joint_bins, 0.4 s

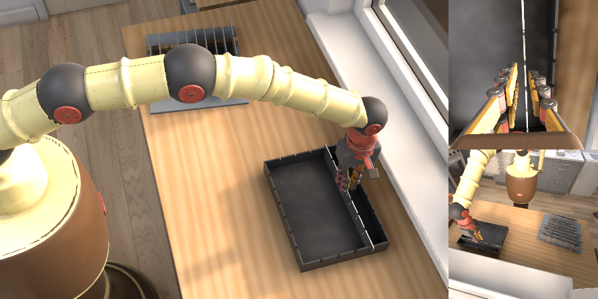R joints 15 63 11 48 0 58 -98, 808 -213 87, -1 0 -100, 99 -12 0, 16. Torso joints 355. Base. Camera 274 -799 1284, 19 55 -81, 93 -37 -3

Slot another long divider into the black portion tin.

107 90 145 167 128 111 153 31 128 128 128 128
